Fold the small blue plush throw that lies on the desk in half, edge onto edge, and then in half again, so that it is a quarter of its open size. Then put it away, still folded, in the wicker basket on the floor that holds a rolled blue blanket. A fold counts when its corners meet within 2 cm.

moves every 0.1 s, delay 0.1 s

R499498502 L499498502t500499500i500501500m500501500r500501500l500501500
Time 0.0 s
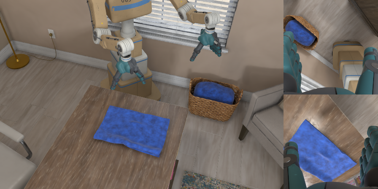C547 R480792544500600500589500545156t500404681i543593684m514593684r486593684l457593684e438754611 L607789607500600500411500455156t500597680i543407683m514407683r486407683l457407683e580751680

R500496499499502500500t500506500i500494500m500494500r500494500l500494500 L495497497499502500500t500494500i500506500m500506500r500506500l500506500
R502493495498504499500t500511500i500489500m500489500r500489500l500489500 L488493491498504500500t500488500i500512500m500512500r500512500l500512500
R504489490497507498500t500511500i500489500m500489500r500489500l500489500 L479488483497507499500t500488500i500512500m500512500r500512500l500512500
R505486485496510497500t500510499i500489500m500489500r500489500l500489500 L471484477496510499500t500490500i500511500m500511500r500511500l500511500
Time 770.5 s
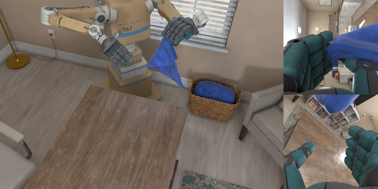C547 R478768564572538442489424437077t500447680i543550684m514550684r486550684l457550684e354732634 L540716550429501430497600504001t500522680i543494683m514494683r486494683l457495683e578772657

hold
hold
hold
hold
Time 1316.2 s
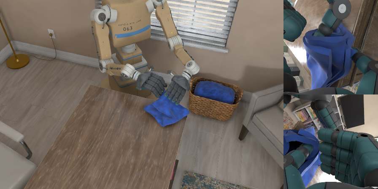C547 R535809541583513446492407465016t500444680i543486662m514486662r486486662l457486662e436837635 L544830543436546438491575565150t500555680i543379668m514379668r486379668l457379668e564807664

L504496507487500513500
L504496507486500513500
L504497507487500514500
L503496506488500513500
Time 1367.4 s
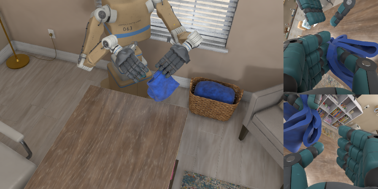C547 R503769536570540441478434428036t500468680i543529683m514529683r486529683l457529683e409803603 L533767544429542444492574567006t500521680i543489683m514489683r486489683l457489683e568780653

R509507512i500507500m500507500r500507500l500507500
R509508511
R510509510i500501500m500501500r500501500l500501500
R511509508
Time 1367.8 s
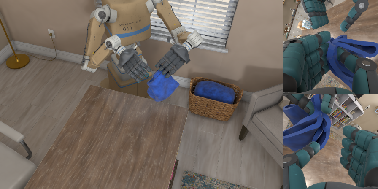C547 R507773540570540441477434428053t500459680i543538683m514538683r486538683l457538683e415809605 L533767544429542444492574567006t500521680i543489683m514489683r486489683l457489683e568780653

R511510506
R510510503
R508509501
R505505500
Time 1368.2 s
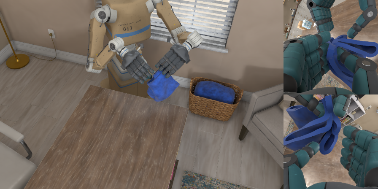C547 R511778541570540441478434428054t500458680i543538683m514538683r486538683l457538683e421814608 L534767544429542444492574567006t500521680i543489683m514489683r486489683l457489683e568780653

hold
hold
hold
hold
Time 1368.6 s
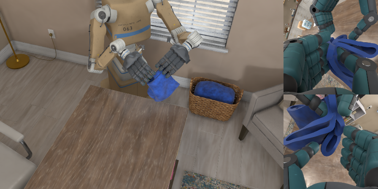C547 R512779541570540441477434428054t500458680i543538683m514538683r486538683l457538683e421815609 L533767544429542444492574567006t500521680i543489683m514489683r486489683l457489683e568780653

hold
hold
R501499501502501498500t500505500i500495500m500495500r500495500l500495500
R501500500504502496500t500510500
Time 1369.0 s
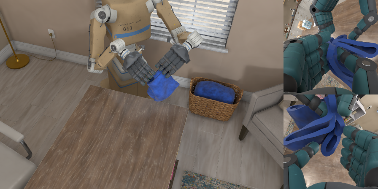C547 R512779541570540441477434428054t500458680i543538683m514538683r486538683l457538683e421815609 L533767544429542444492574567006t500521680i543489683m514489683r486489683l457489683e568780653

R501501500505503496500t500505500i500495500m500495500r500495500l500495500
R501500500505503496500t500505500i500495500m500495500r500495500l500495500
R502500500505503496500t500504500i500495500m500495500r500495500l500495500
R501500499505503496500t500501500i500501500m500501500r500501500l500501500
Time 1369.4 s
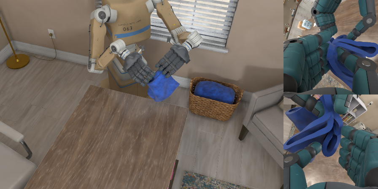C547 R513780540570540441470442425042t500464680i543532683m514532683r486532683l457532683e422815609 L533767544429542444492574567006t500521680i543489683m514489683r486489683l457489683e568780653

R501500499504503496500t500501500i500501500m500501500r500501500l500501500
R501500500504502496500t500501500i500501500m500501500r500501500l500501500
R502501500505502496500i500499500m500499500r500499500l500499500
R502501500505503496500t500500501i500500501m500500501r500500501l500500501
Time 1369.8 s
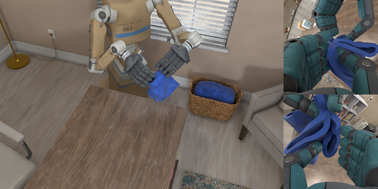C547 R513781539570540441464449422040t500466680i543532683m514532683r486532683l457532683e422816609 L533767544429542444492574567006t500521680i543489683m514489683r486489683l457489683e568780653

R503501500505503496500t500501500i500499500m500499500r500499500l500499500
R503502500504503496500
R504503499503502497500
R504504499i500499500m500499500r500499500l500499500
